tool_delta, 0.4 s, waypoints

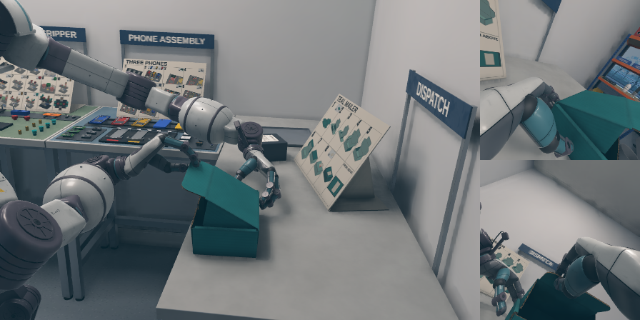R -110 431 1093, 94 33 -4, 33 -94 -2, 0, tips 22 50 152, 29 67 154, 6 67 154. L 43 543 1143, -45 53 -72, -85 0 53, 86, tips 21 -5 153, 29 -113 154, 6 -111 154. Base. Camera 1447, 1 36 93, 100 -4 0

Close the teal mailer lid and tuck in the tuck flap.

R501507519478500500500t503521491i500486494m501490495 L501499500501500499498t500500500i500503500m500500500 B500500500
